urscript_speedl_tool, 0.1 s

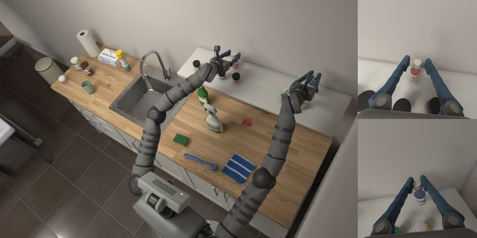R 380 1071 861, 59 28 76, 79 0 -61, 18. L 39 1113 1122, 55 38 75, 81 1 -59, 44. Camera 2527, -19 81 55, 97 23 0

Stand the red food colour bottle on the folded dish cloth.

speedl(in_tool([0.109, 0.002, -0.115, 0.00, 0.00, 0.00]), a=5) # right
rq_move(234) # right
speedl(in_tool([0.003, 0.005, 0.017, 0.00, 0.00, 0.00]), a=5) # left
rq_move(165) # left
